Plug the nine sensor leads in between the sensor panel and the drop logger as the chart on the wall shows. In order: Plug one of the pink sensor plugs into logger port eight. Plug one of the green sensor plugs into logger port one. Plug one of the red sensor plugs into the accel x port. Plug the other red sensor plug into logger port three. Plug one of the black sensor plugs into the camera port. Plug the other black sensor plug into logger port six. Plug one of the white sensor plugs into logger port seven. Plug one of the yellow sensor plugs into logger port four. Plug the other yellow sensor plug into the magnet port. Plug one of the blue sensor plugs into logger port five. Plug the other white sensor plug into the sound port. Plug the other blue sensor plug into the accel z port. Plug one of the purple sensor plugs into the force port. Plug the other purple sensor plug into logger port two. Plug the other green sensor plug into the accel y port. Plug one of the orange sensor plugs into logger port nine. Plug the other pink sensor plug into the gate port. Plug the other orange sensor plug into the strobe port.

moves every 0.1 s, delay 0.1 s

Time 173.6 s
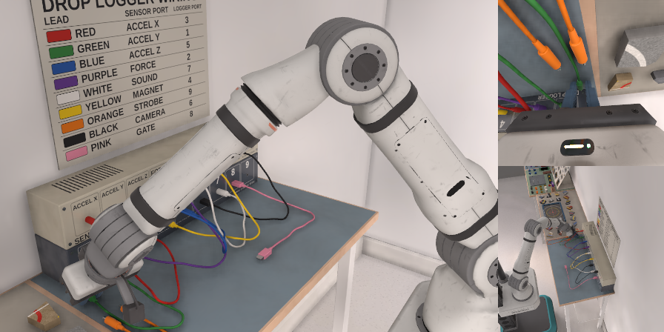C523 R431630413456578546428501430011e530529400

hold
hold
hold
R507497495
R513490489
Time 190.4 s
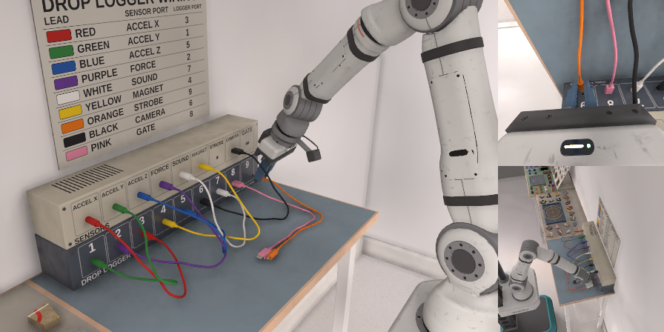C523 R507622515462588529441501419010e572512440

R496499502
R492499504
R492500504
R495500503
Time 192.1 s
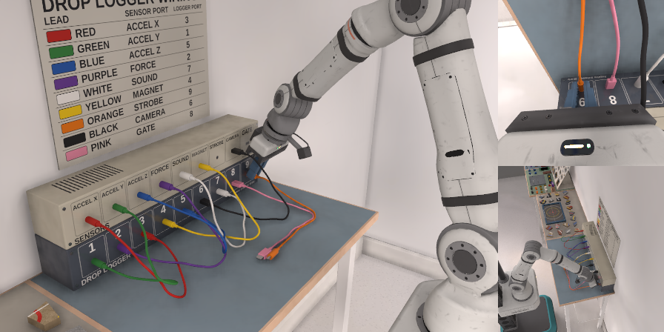C523 R502622518463588528441500419010e569514443

R497500501
R500499499
hold
R501499499
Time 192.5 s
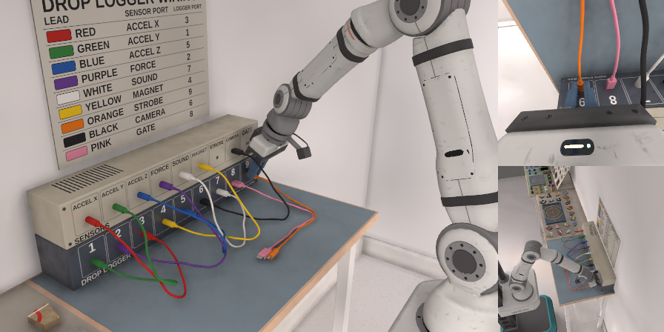C523 R502622518462588529441501420010e569514443

hold
hold
R499499499500500500514
R499499500500500500513
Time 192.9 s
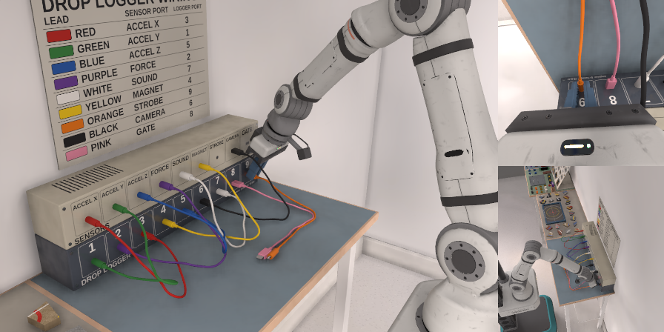C523 R502622518462588529441501419010e569514443

R498499500
hold
hold
hold
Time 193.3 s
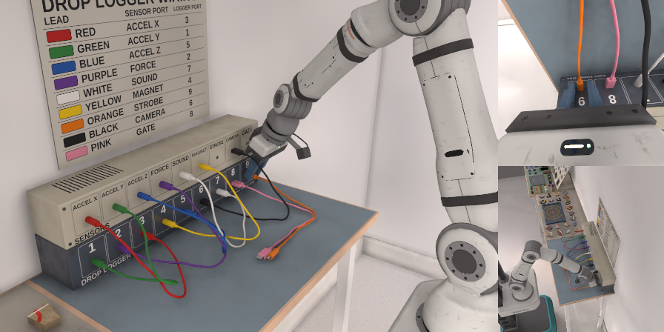C523 R502622518462588528441500419023e569514443

hold
hold
R504488498
R507474496
R512455492
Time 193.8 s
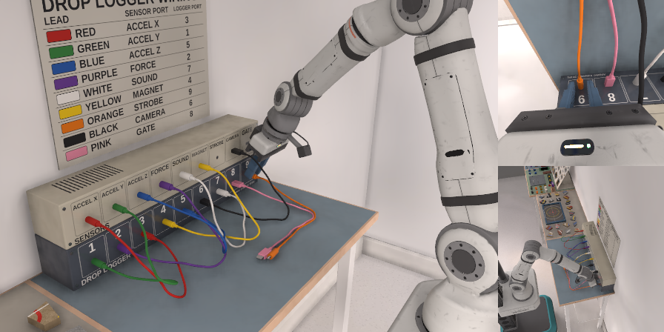C523 R503617518462588529441501419023e572512440

R515444489
R516439487500499500500
R515442485500497500500
R512454482500492500500
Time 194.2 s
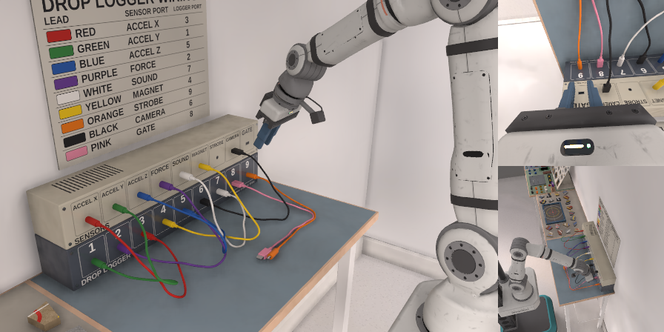C523 R508596513461588528442501419023e580508429

R509468477499486499500
R505484471499477499500
R502494465499470499500
R501500461499465499500
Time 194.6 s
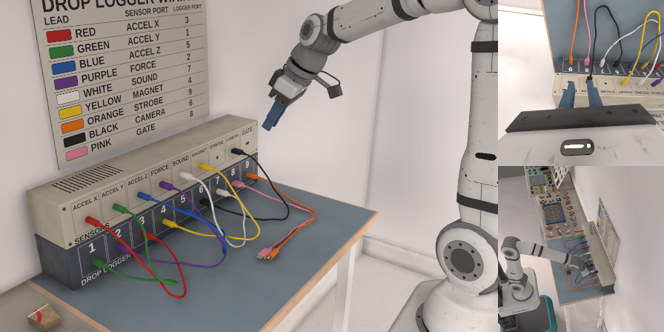C523 R512585501456588515468501405023e588506419

R501502458499463498500
R502503457500462498500
R502503456500462499500
R503503456500462499500
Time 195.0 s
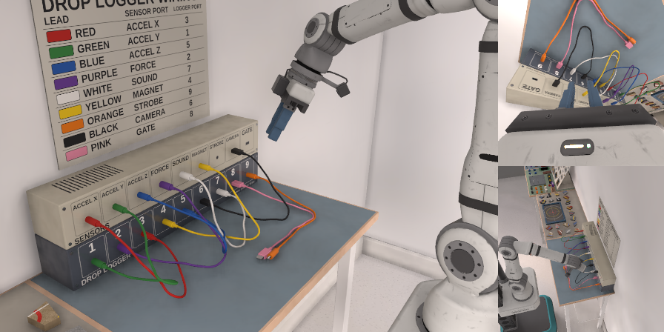C523 R512585483456589492521501402023e590506416

R504502458500462498500
R505502458500462498500
R505503460500463499500
R504508464500468499500
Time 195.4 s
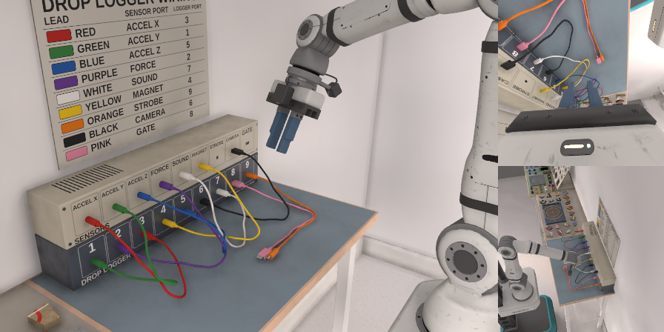C523 R514586466468590471568501426023e590506415

R504516469500474499500
R503532475500481499500
R502545481500487500500
R501555485500492500500
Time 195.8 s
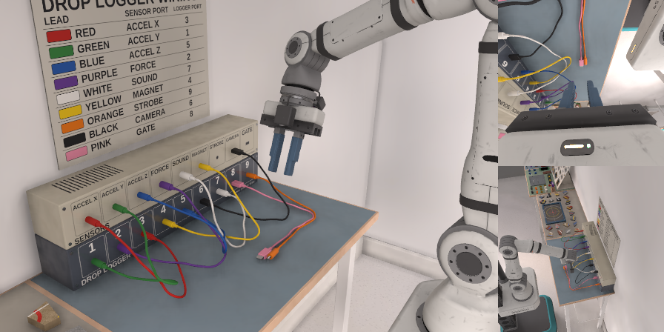C523 R515598456478591464586500449023e587506417

R501557488500495500500
R501548491
R500533494500499500500
R500516497500499500500
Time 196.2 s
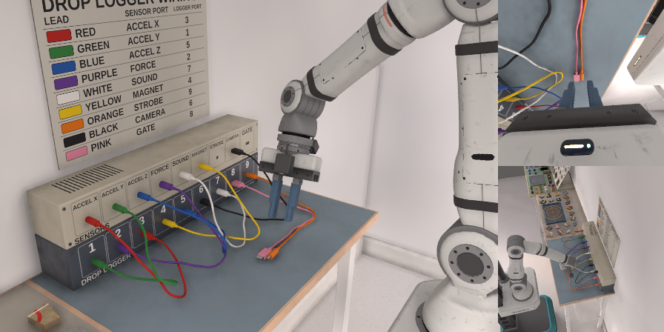C523 R515617452480591462589500453023e581507422

hold
hold
hold
hold
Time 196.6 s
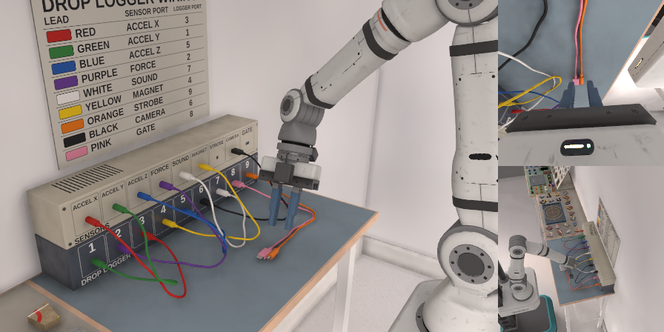C523 R515619451481591462589500454023e579508424

R496507501500505500486
R492514502500509500500
R492519502500510500500
R494519501500507500500
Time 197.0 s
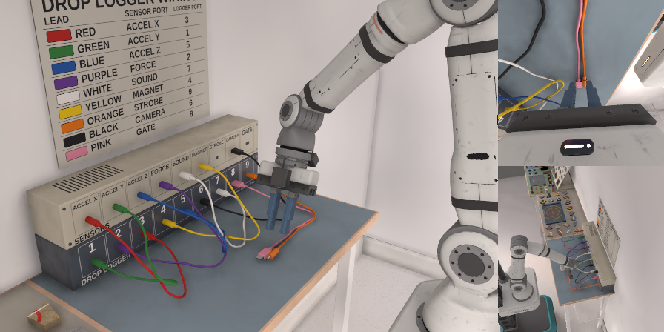C523 R512624452477591464584500446011e576508426

R497517500500504500500
R499513500500502500540
R500507500500500500540
R501503500500500500540
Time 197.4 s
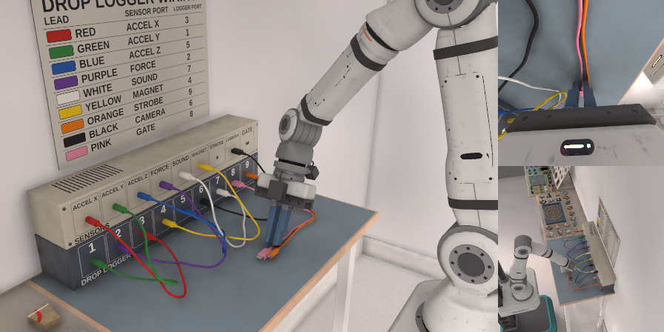C523 R512629452476591465582500443011e574509429

R500501500500500500539
hold
hold
hold
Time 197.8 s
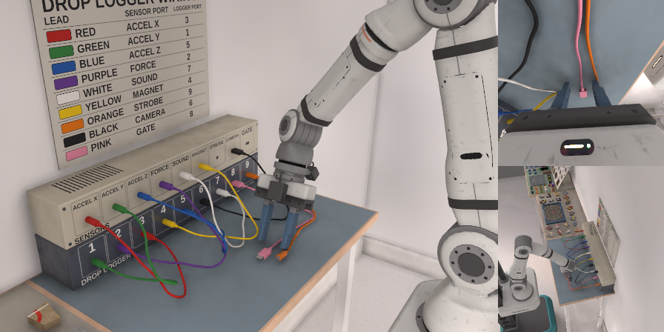C523 R511629452476590465582500443051e573509429

hold
hold
hold
R500500496501500500473
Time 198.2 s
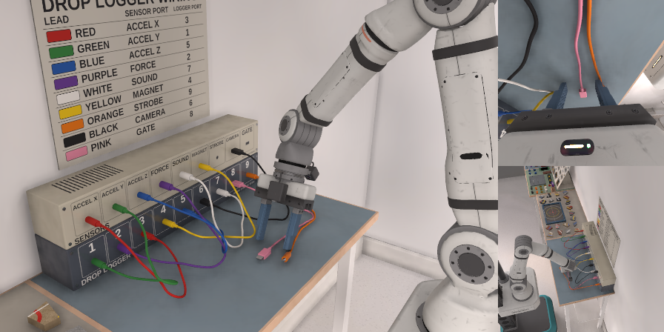C523 R512629452476590465582500443054e573509429

R499499493
R497499490
R494500490
R493500489
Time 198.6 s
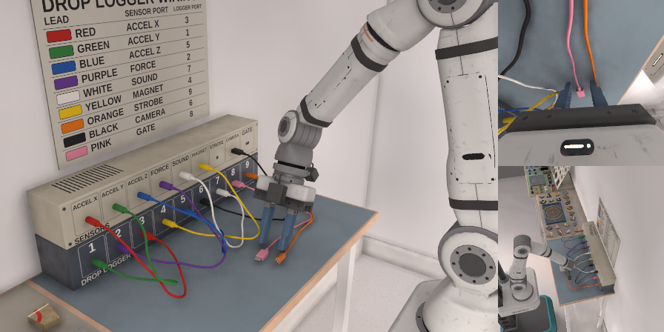C523 R511629449476591466582500443030e574509428

R493500490
R495502492
R496503494
R498503496
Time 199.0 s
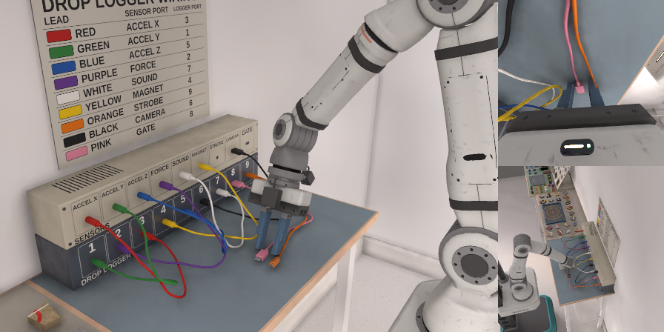C523 R508629446476591466582500443027e573509426

hold
R499502499499500500473
hold
R499502499500500501500
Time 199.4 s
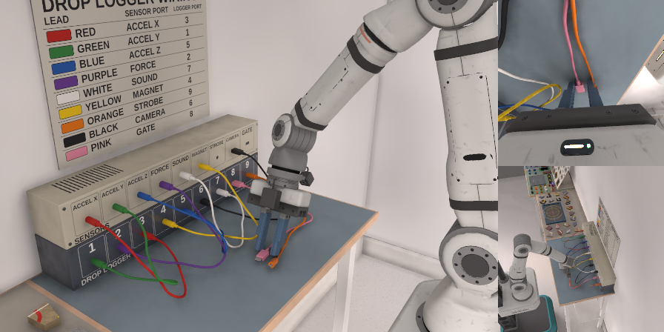C523 R508629445477591465582499443016e573509427

R499502500
hold
hold
hold
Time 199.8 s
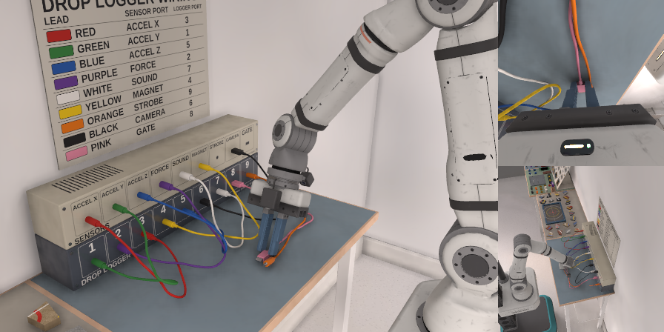C523 R508629445476591465582499443015e573509427

R499490503500503500500
R499474507500506500500
R500454511501509501500
R502441515500511500500
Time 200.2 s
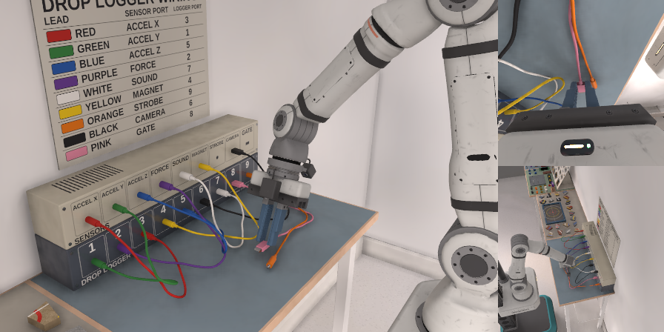C523 R508620447473591467578500437014e579507422

R501437520500515500500
R501442527500518500500
R502455537500522500500
R503469549500527500500
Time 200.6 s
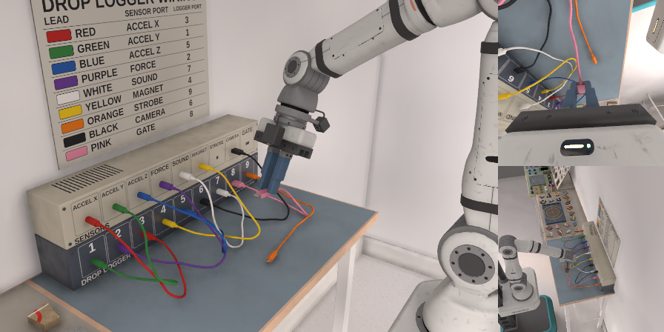C523 R509598456467591474563501423014e589506415

R503481561500533500500
R504486569500536500500
R505488568500539500500
R505488563501540499500
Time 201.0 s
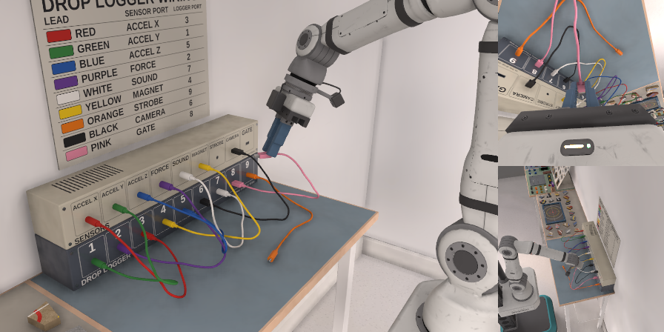C523 R511589484458590493515499401014e588506418

R505488554501540499500
R504489548501539500500
R501497541501535500500
R498507535501530500500
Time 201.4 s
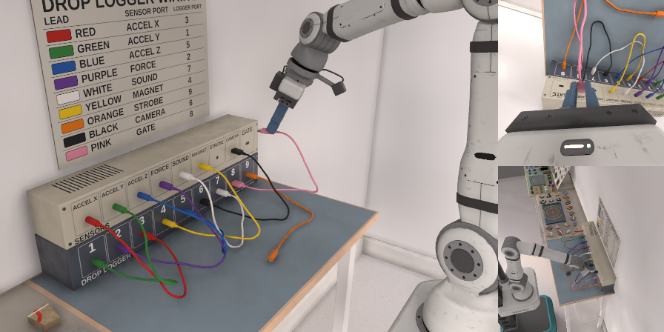C523 R513585504461591516462500408014e586506421

R493521528501522500500
R490531521501514500500
R489533513501507500500
R491527508500504500500
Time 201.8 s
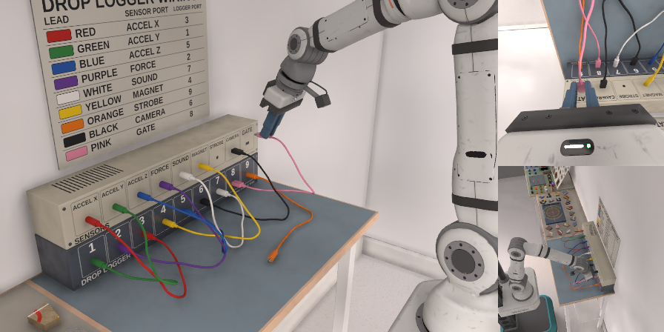C523 R509596513466591525442501419015e580508429

R495515503
R498506501
hold
hold
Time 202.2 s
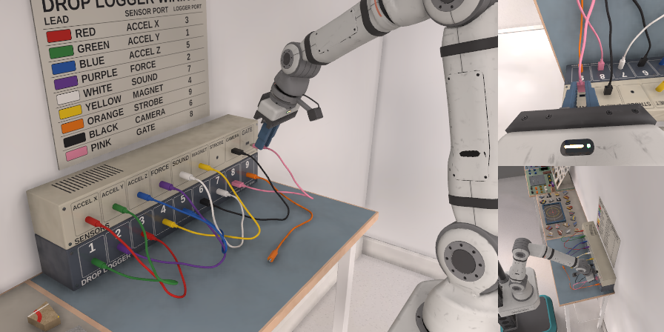C523 R508600514466591525440500420015e578509431

R497500503
R494500504
R494500504
R496500503
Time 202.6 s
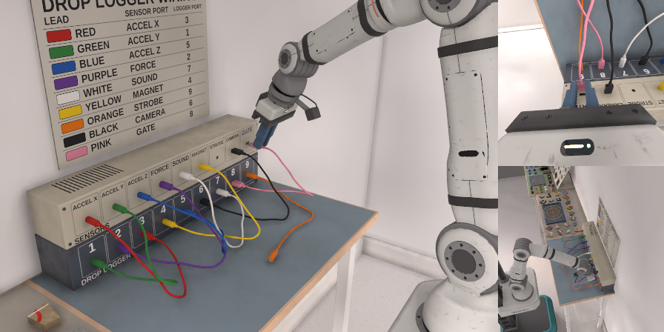C523 R506600515467591525440500420015e577509432

R497499502
R497499502
R497500502
R497500502
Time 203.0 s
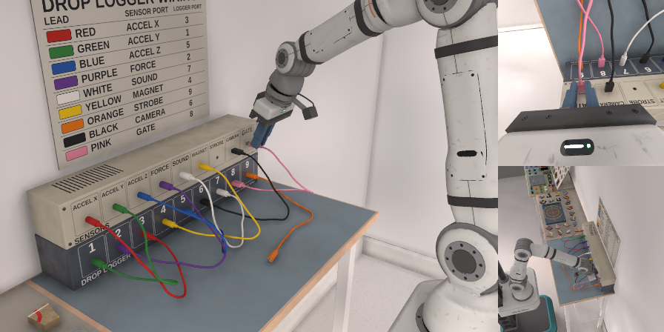C523 R505600516467591525440500420015e576510434

hold
hold
R496500503501500501500
R493500505
R492500506
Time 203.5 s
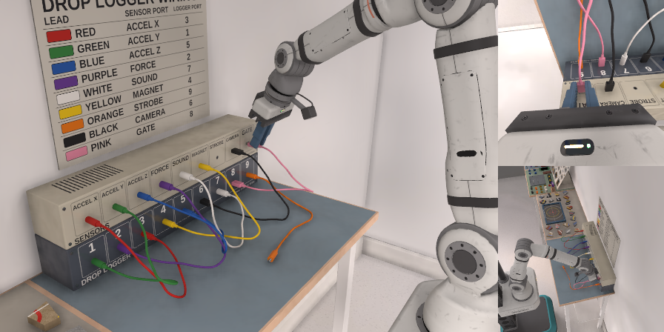C523 R505600517467591525440501420015e576510434

R491500506
R493501504
hold
R494501504
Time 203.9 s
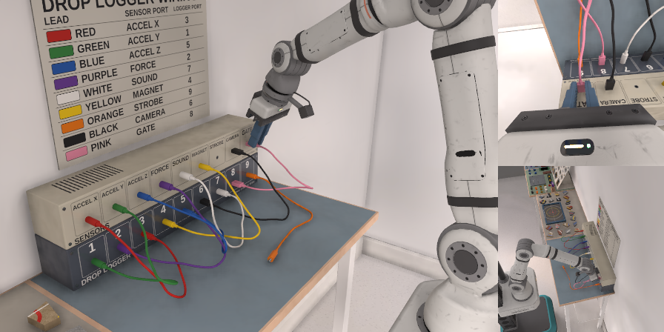C523 R504600517467591525440501420014e575510435

hold
hold
R496501503
R499501501
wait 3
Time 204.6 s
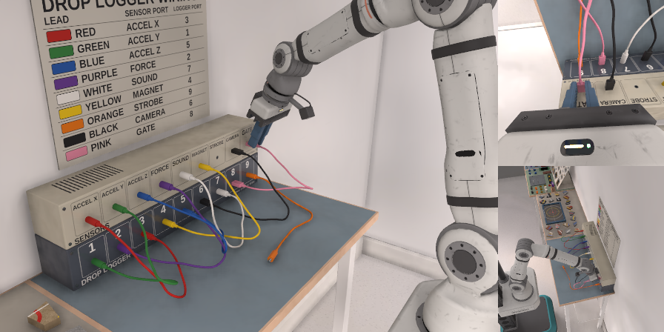C523 R504600517466591526440501420014e575510435

R500501500
R501501500
hold
hold
R499501501500500499514
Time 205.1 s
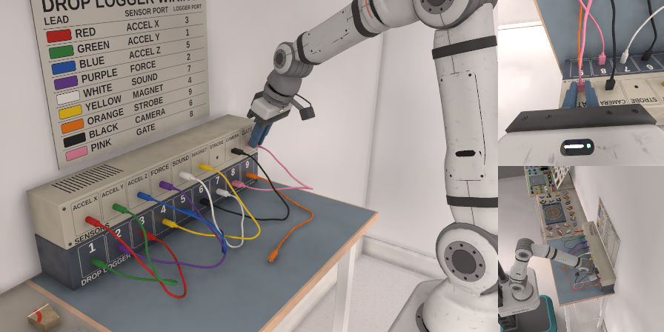C523 R504600517466590526441501420014e575510434

R498500502500500499512
hold
R499500501
hold
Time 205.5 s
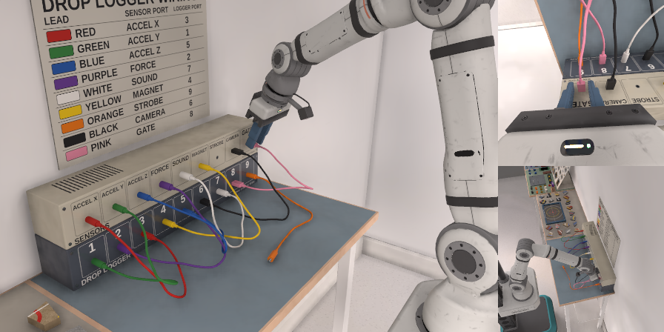C523 R503601518466591526441501420026e575510435

hold
hold
hold
R506491495500497500496
R514482489500492500500
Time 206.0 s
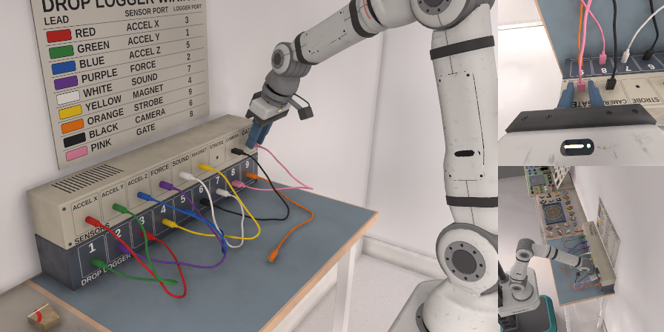C523 R503601518466591526441501419026e575510435

R523470481499487501500
R528465475499483500500
R525470469500479500500
R518481464500475500500
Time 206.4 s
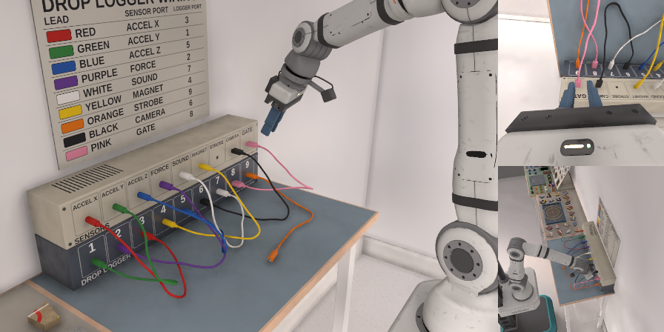C523 R513588509462591518458500409022e583507427

R507496459499470500500
R500508454499466499500
R496515449500463499500
R495517446500462500500
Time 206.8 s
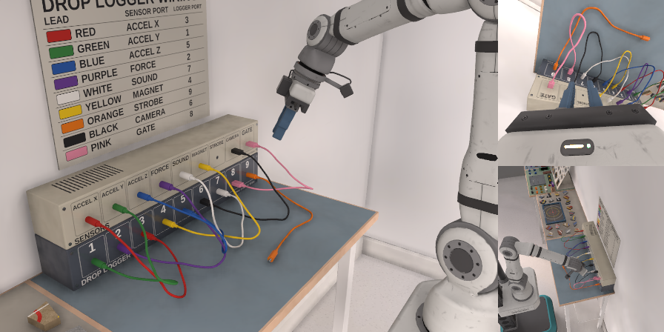C523 R515589489458591498507501400022e589506418

R496517445499462500500
R496518446499461500500
R497518446499461500500
R498518447499462500500
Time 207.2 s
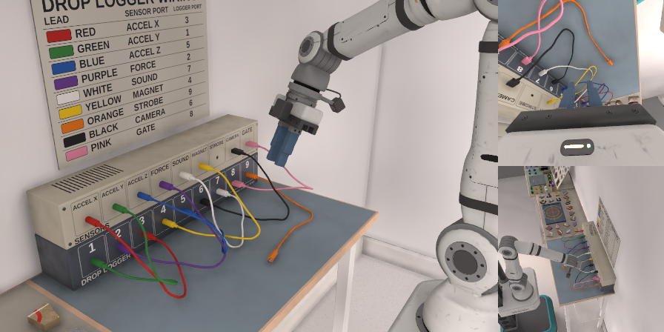C523 R513595470464591479552501415022e589506416

R498520450499465500500
R498525455500469499500
R498535463500477499500
R498542471500484500500
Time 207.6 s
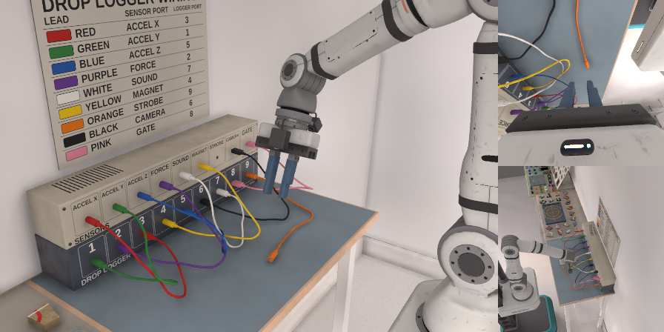C523 R512606449479591464587500450022e585506418

R499539480499491500500
R500530487499495500500
R500516494
hold
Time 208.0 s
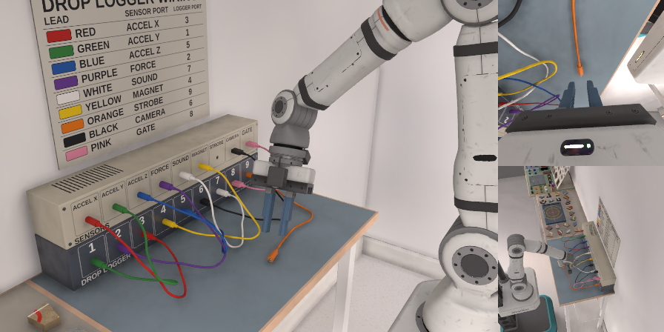C523 R511619443483590461591499459022e579507422

R500500500
hold
R500501500
R500508499
R500515499
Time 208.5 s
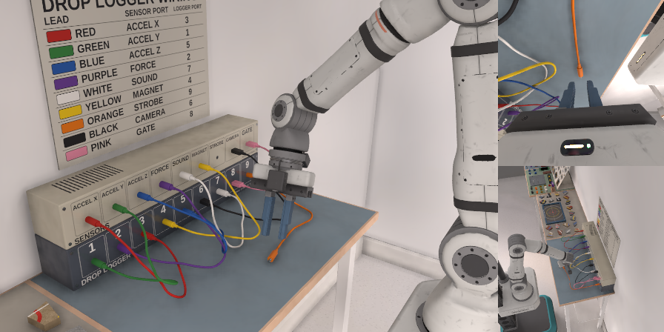C523 R511620443483590461591500458022e579507422

R500519499
R500518499500499500500
R500516500
R500514500
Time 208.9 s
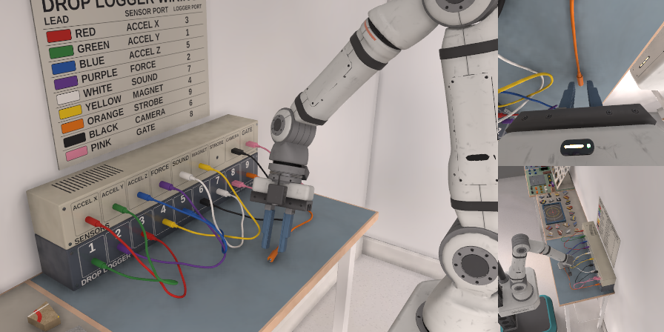C523 R511628442483590461591499459022e573509426

R501508500
hold
R500500500
R500500500501500500477
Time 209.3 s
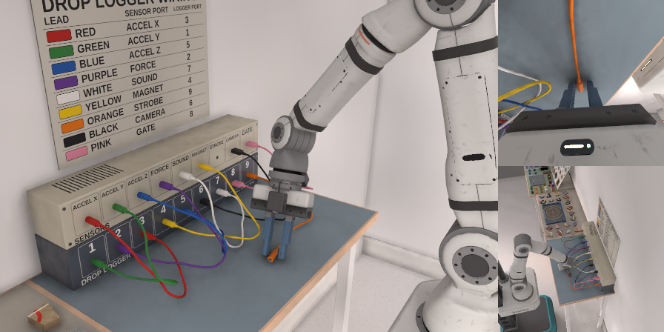C523 R511630442483590461591500459022e572509427

hold
hold
hold
hold
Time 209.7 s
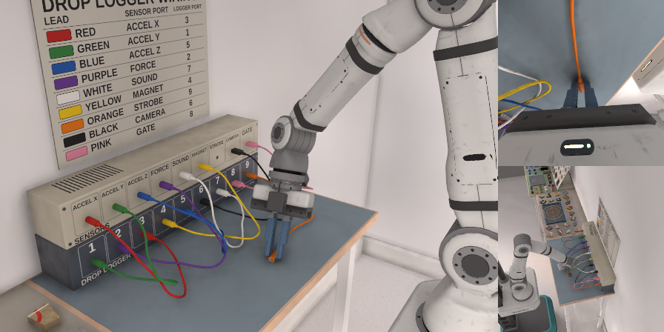C523 R511630442483591462591500459011e572509426

hold
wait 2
R499488502500503500500
R497474504500506500500
R496456507500509501500
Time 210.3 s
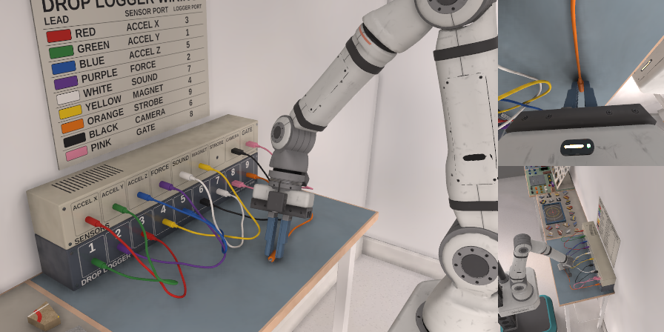C523 R511627443482591462590500457010e576508424

R496445509500512500500
R495440512500515500500
R493443515500519500500
R490456521499524500500
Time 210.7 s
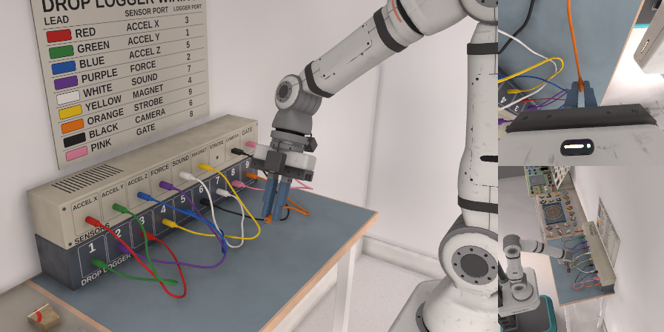C523 R509605447475591466581501441010e588506415

R487471526499529500500
R486485531500533500500
R485493535501536500500
R486496537501538500500
